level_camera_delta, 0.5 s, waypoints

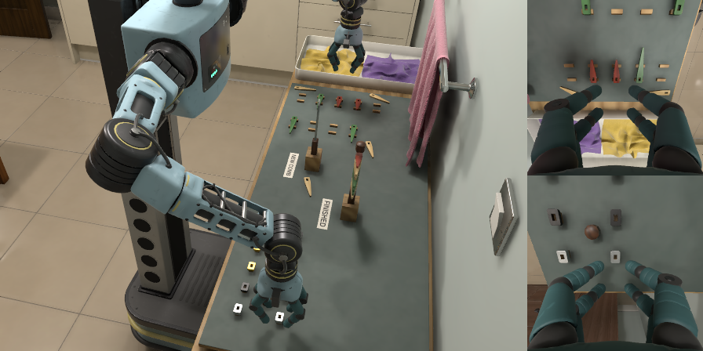R 44 906 614, 0 100 0, 98 0 -21, 27, tips 19 -22 131, 19 21 131, -19 21 131, -19 -22 131. L 268 825 1469, 0 100 0, -97 0 23, 35, tips 19 25 131, 19 -25 131, -19 -25 131, -19 25 131. Base. Camera 976, 1 66 75, 100 -2 0

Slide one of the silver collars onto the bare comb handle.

R499505498500502500501t500500501i500501500m500501500r500500501 L500500500500500500501t500500500i500500500m500500500r500500500 B500500500
